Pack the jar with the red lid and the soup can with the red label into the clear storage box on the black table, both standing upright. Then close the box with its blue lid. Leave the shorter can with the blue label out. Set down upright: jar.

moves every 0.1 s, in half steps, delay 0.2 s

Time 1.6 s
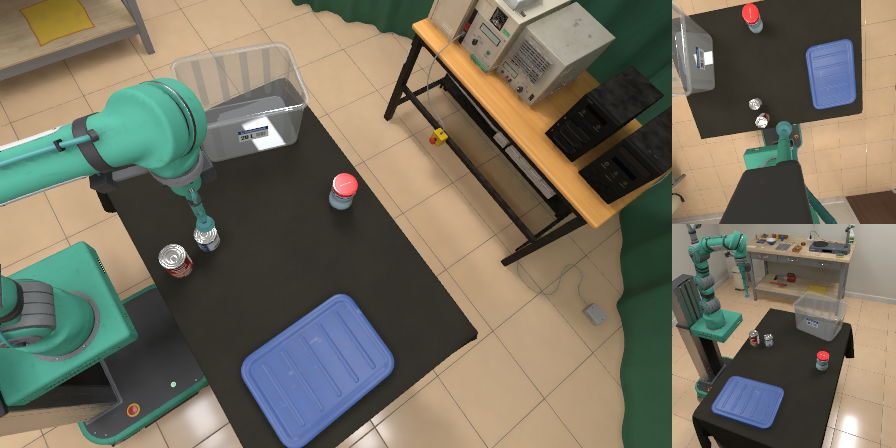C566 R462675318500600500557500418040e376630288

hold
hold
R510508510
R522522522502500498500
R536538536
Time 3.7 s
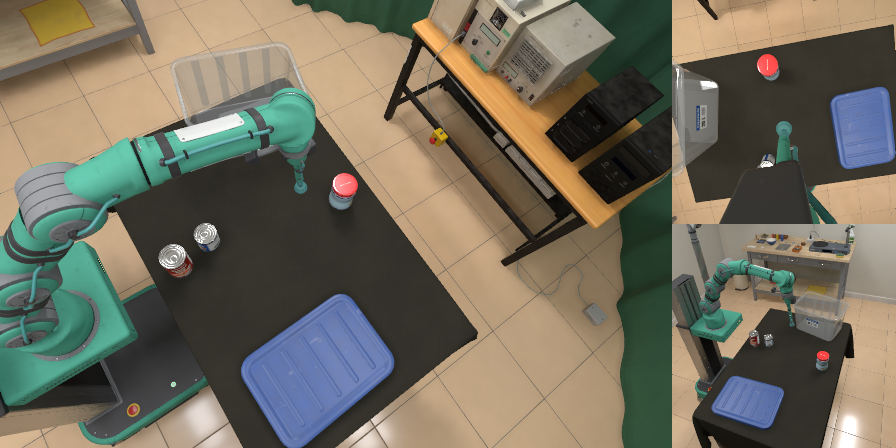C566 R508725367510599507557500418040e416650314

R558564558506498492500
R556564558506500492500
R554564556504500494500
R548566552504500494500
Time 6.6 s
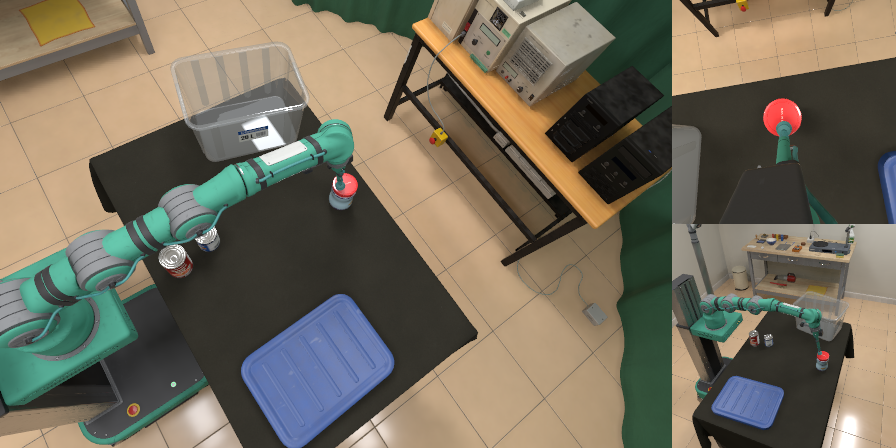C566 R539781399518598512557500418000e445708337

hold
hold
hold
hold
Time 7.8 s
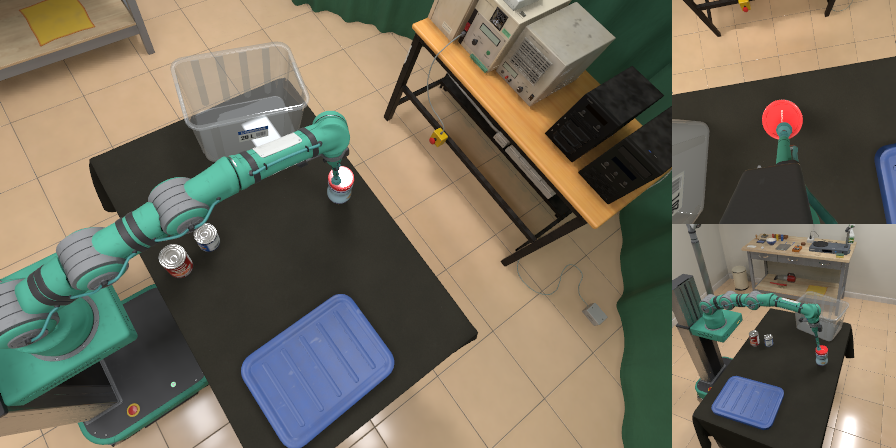C566 R534772400517598512557499418000e442698337

R432414528
R430418528
R428418530
R428418530
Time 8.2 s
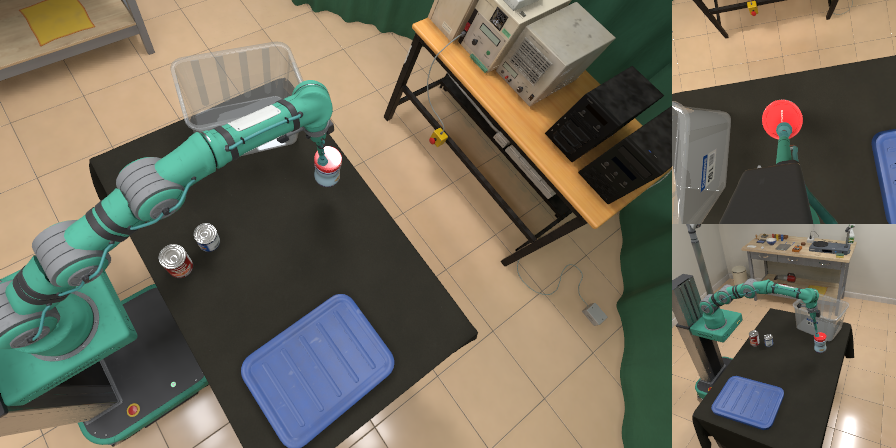C566 R521754406518598512557499418000e432681338

R428418530
R428420530
R428422532
R426426534
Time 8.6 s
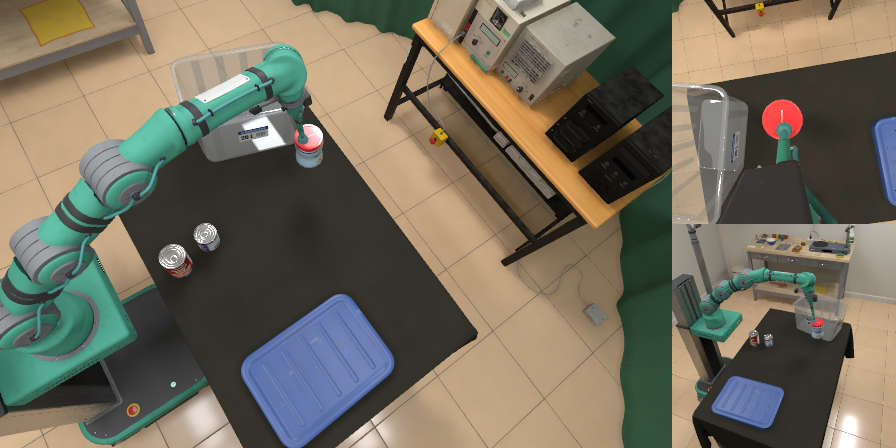C566 R505737413518598511557499418000e421669338

R422430538
R420436542
R418446548
R414460554
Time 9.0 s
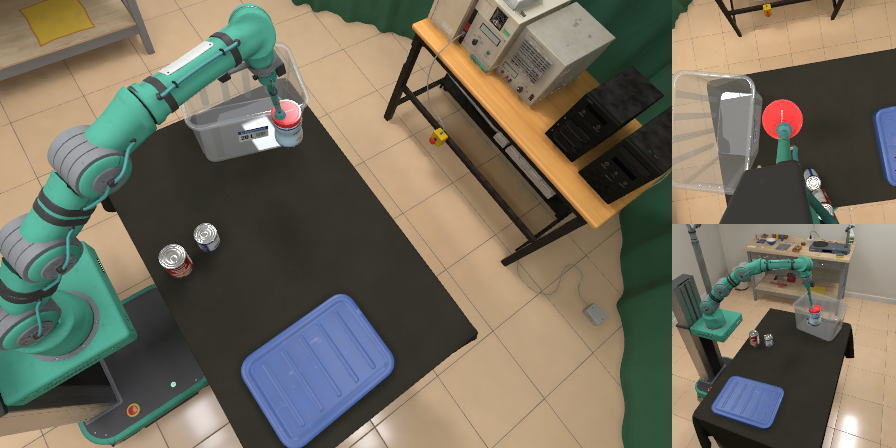C566 R488721420517598511557499418000e412662340

R412474558
R412484562
R412494564
R416500562
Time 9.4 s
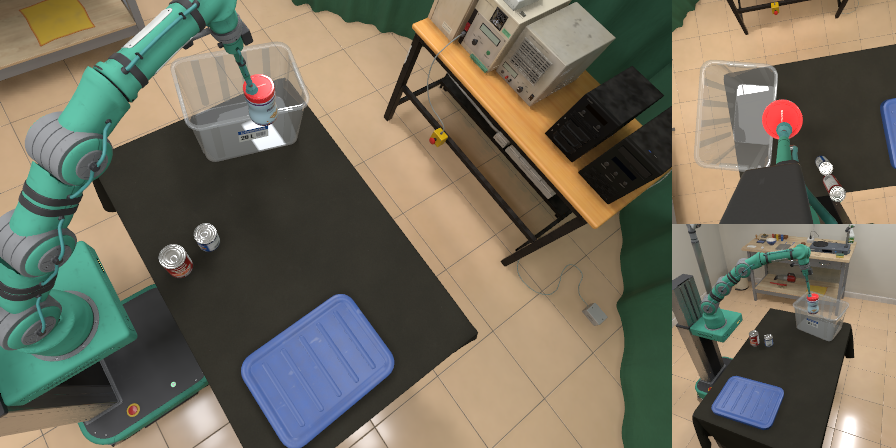C566 R469713431518598511557499418000e404660345

R426502556
R438504548
R456502536
R472500526
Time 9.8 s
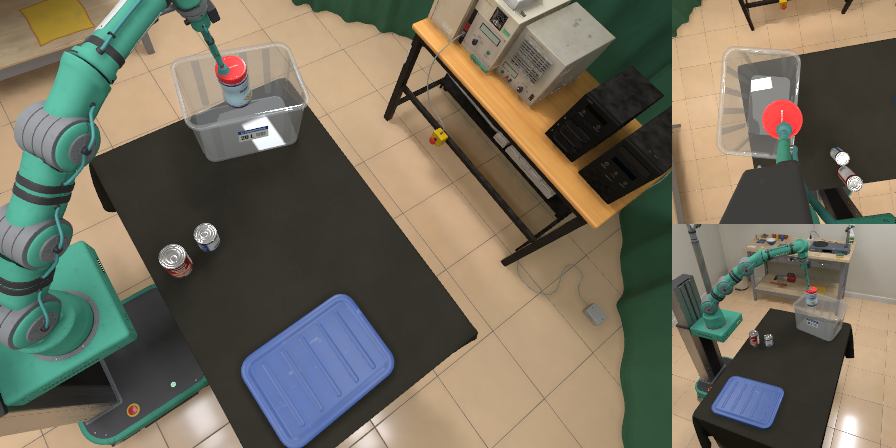C566 R450713444518598511557499418000e396664352

R490496514
hold
R504496500
hold
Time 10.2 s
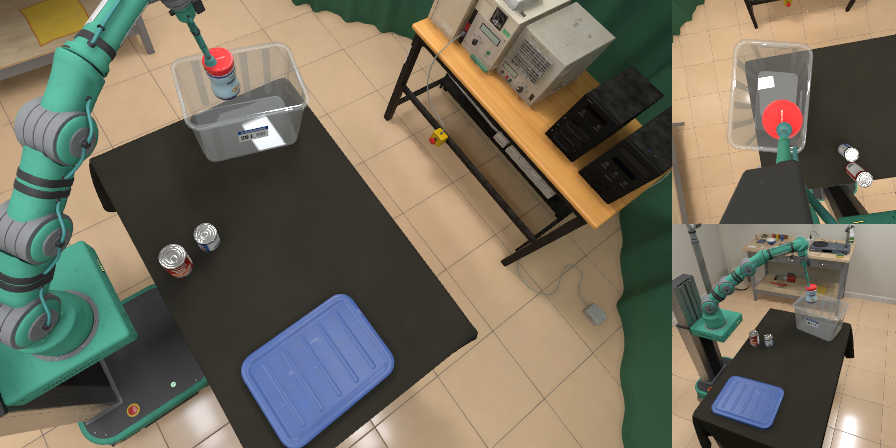C566 R442714450517598511557499418000e394667356

hold
hold
R508514506
R514532510
R522554516
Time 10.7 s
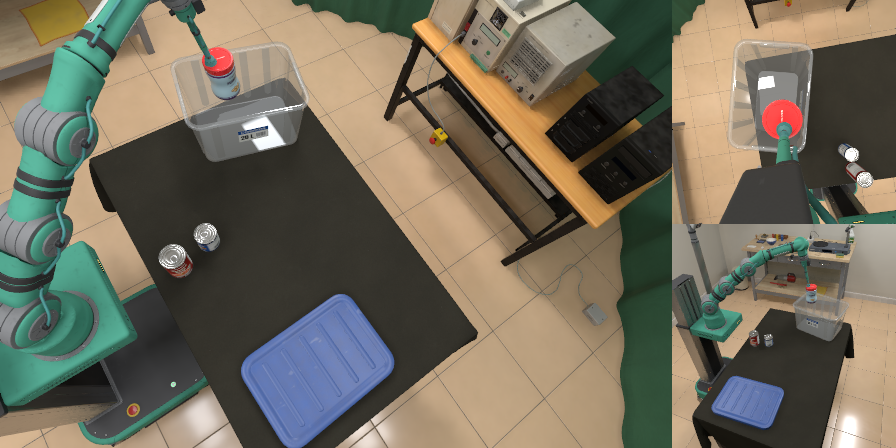C566 R442714450517598511557499418000e394667356

R526570520
R530586524
R532592524
R532594524
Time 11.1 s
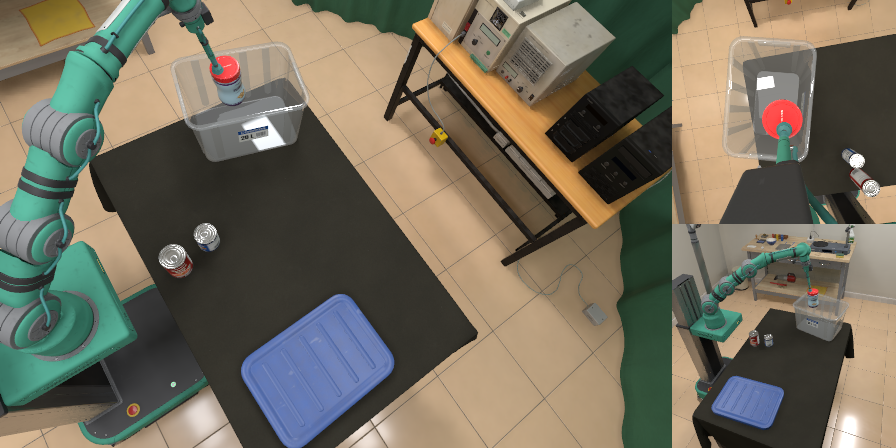C566 R446725452517598511557499418000e395670358

R530592524
R530594524502500500500
R530594522
R526596520
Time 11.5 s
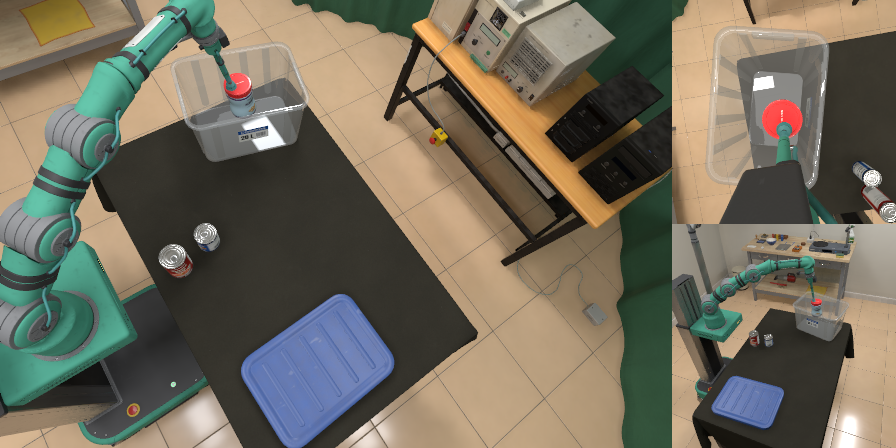C566 R452746457517598511557499418000e399679362

R522592518
R514584512
R508570506
R504548502
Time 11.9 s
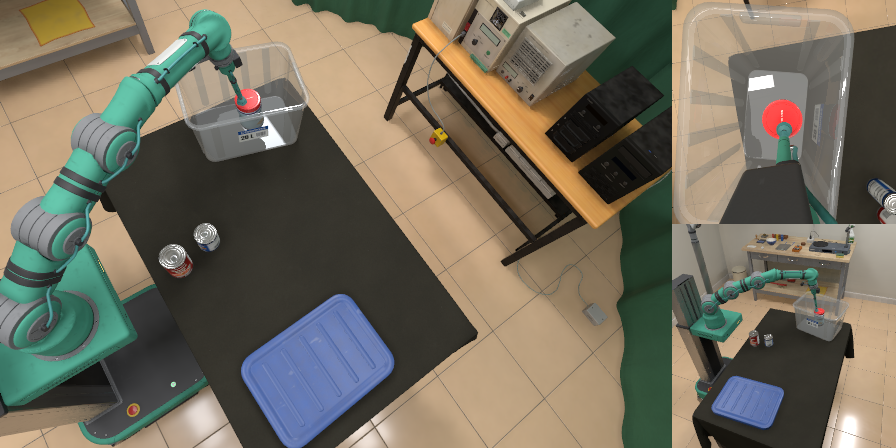C566 R457768462516598511557500418000e403692367

R502532500
R502522502
R502518502
hold
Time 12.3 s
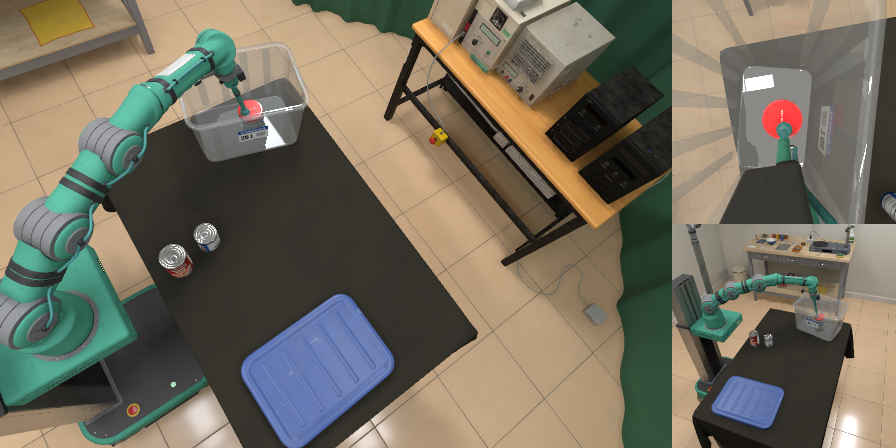C566 R458781462516598511557500418000e404696368

R502510502500500500530
hold
R502508500
hold
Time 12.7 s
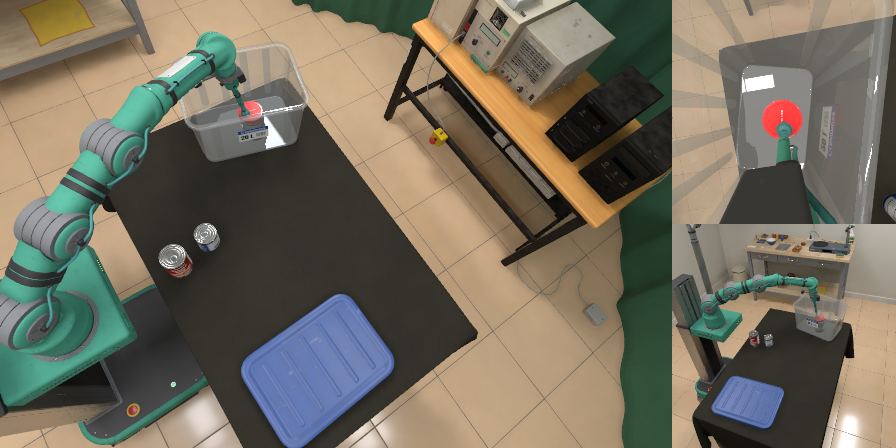C566 R458782462516598511557500418000e404697368

hold
R498498498
hold
hold
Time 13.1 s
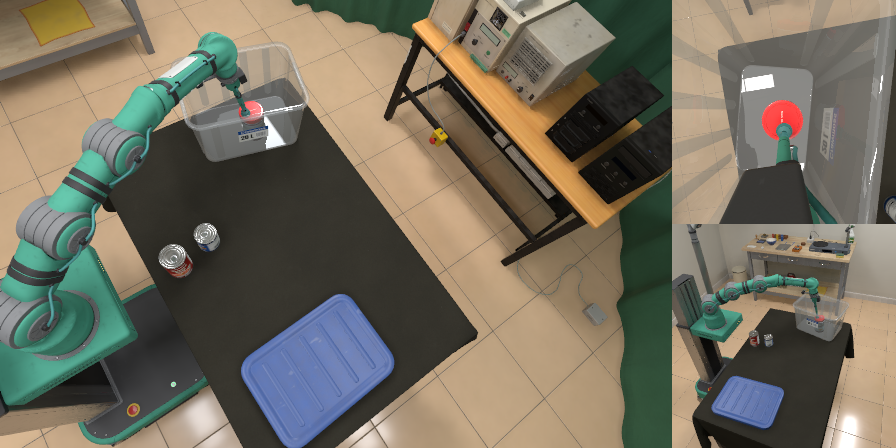C566 R459783463516598511557500418040e404697368

hold
R498482496
R494460492
R484434484
R476418474
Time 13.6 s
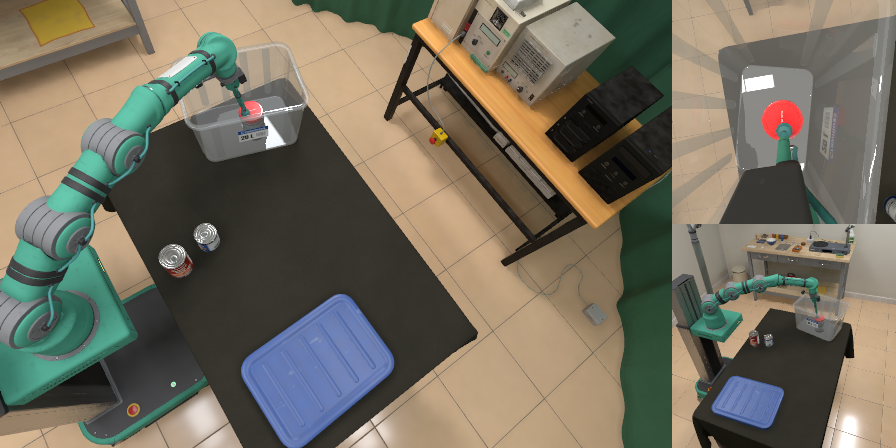C566 R459782463516598511557500418040e404696368

R470412464
R466418458
R462426450498500502500
R460430442
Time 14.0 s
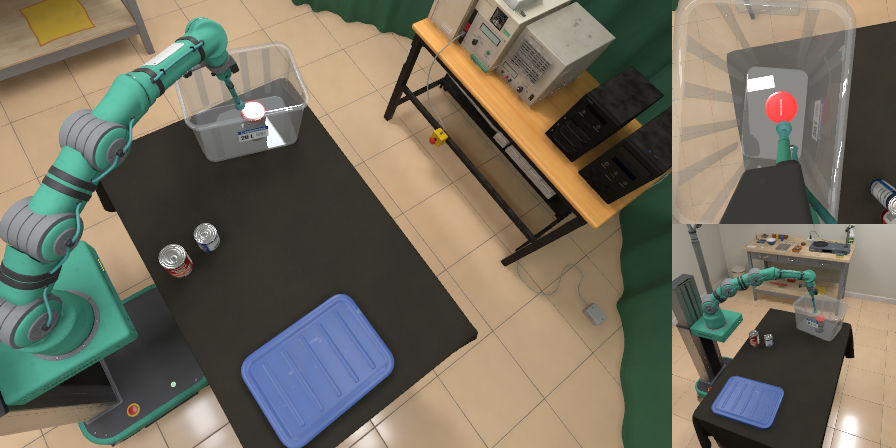C566 R454767458517598512557500418040e400681362

R460436434498500504500
R460446424496500506500
R462456416494500506500
R464470408
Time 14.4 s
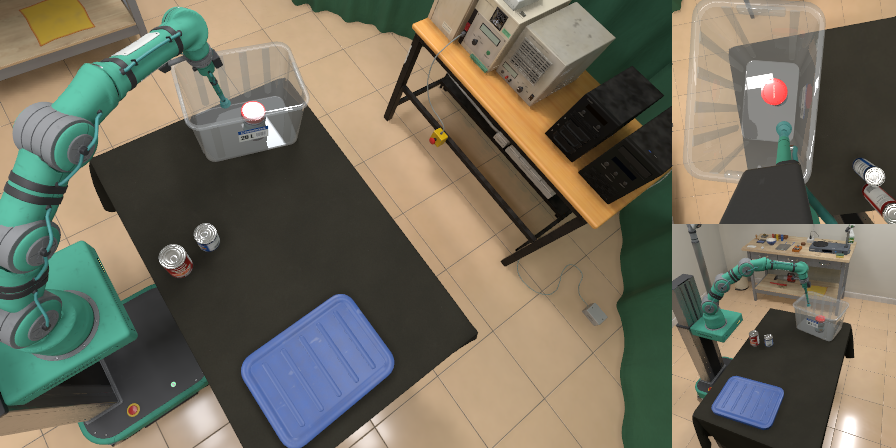C566 R446752446516598512558501418040e394663350

R466482400494502506500
R470492394494502506500
R474502392494500506500
R476510392494500506500
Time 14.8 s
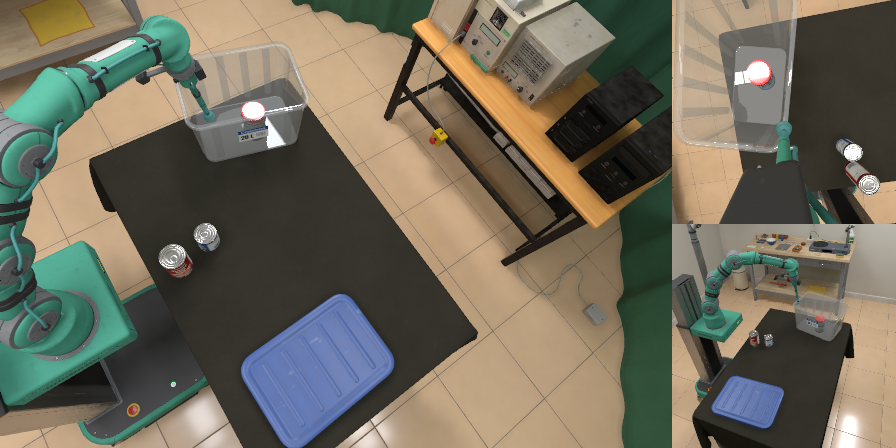C566 R438745426513599509557500418040e387649334

R478514392494500506500
R478516392494500506500
R478518392494500506500
R478518392
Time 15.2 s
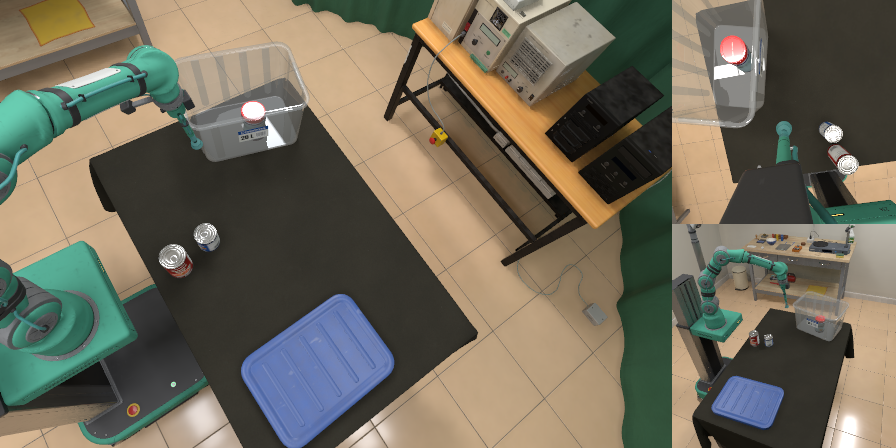C566 R432747403509599507557500418040e382641317

R476518392496500504500
R476518394494500506500
R478520394494500506500
R476522394494500506500
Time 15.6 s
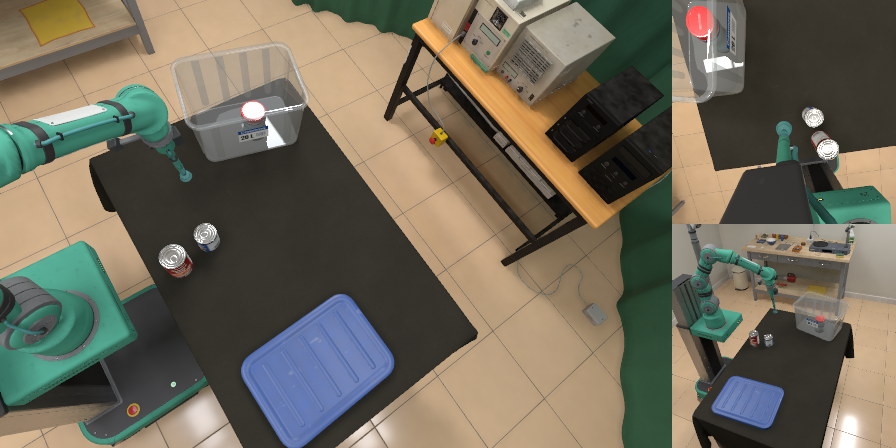C566 R427752379506600505557501418040e375636301

R474526394494500506500
R476532398494500504500e470494456
R478540402e472494466
R482550416496500502500e480502476
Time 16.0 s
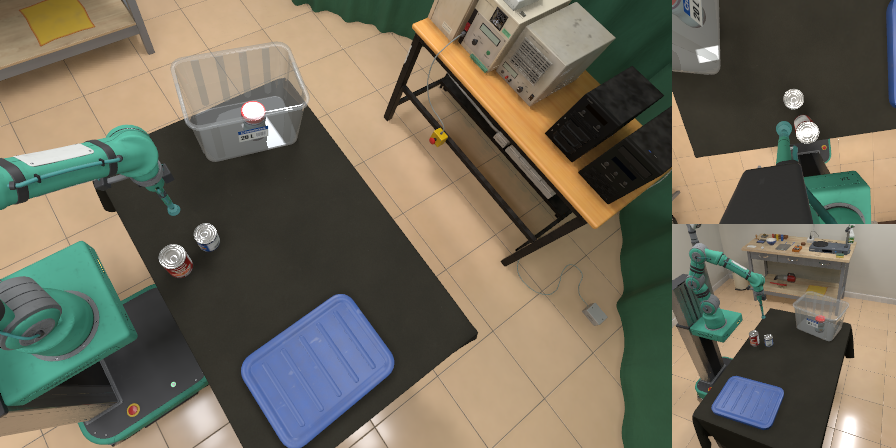C566 R422757356502600502557501418040e367634289

R486556434e488508490
R492548460e500508504
R496536482e510504512
R498522494
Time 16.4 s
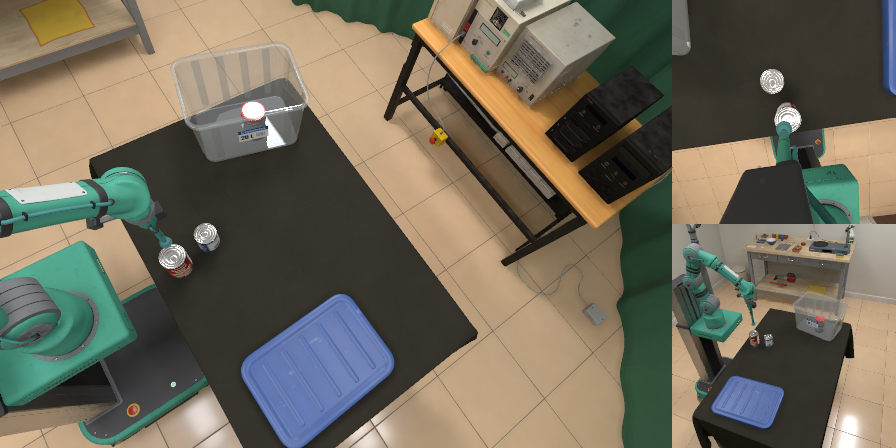C566 R418768337500600501558501418040e362635282

hold
hold
hold
hold
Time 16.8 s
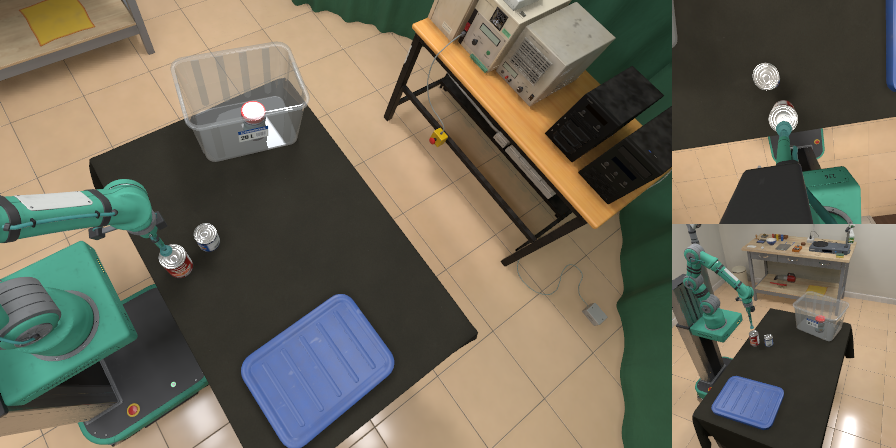C566 R417773335500600500557500418040e363635284

hold
R502500502
R504500502
hold
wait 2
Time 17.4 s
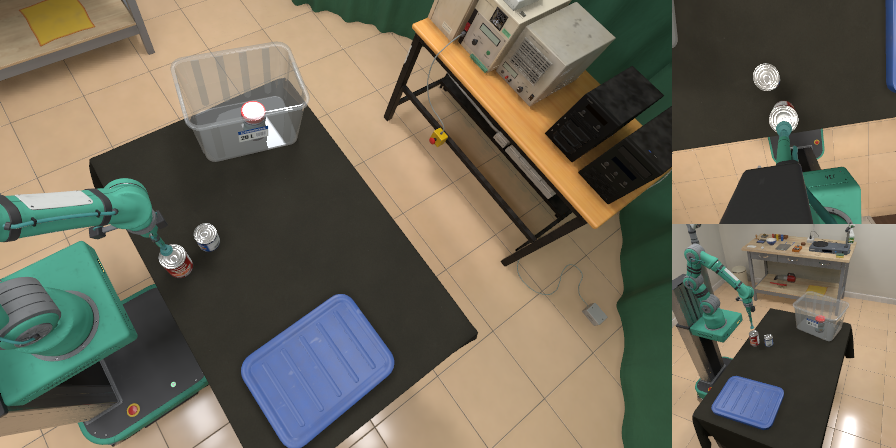C566 R417773335500600500557500418040e364635284

R500514500
R500528500
R500542500500502502500
R500550500500502502460
R502544500
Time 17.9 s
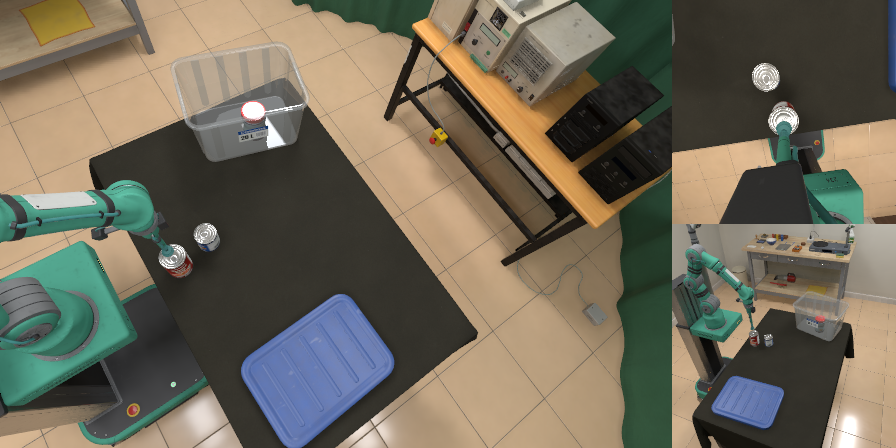C566 R418776335500600500557500418040e366636286

R500534500
R500524500
R500518500
hold
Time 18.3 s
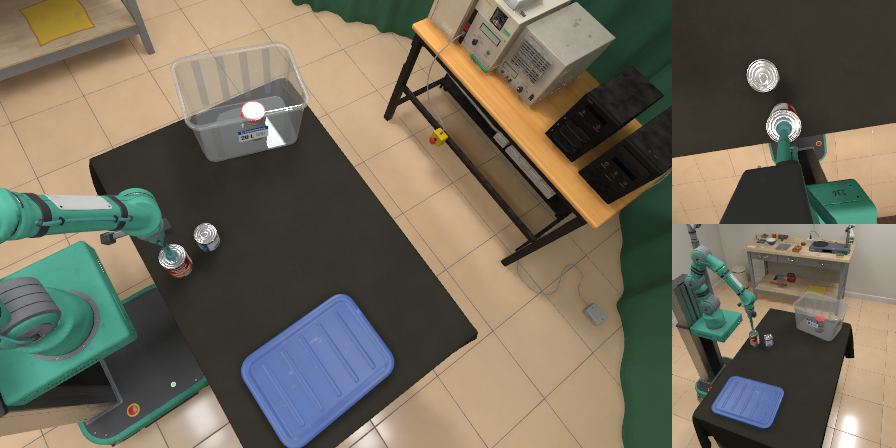C566 R418786336499600499557500418040e372638292

hold
hold
hold
R502500500
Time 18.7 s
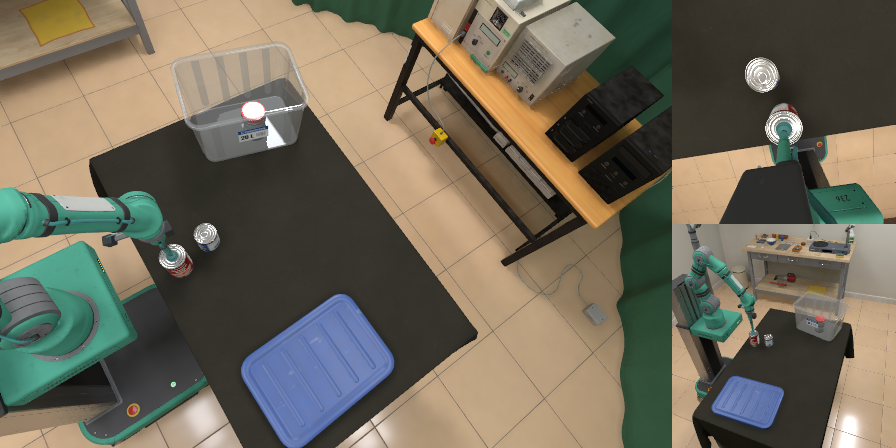C566 R417788336499600500557500418000e373638293

hold
hold
hold
hold
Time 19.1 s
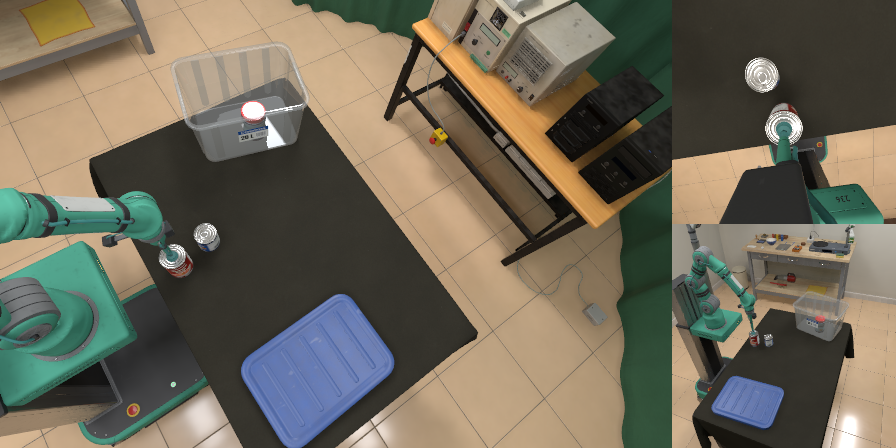C566 R417788336499600500557500418000e373638293

hold
R500502500
hold
hold
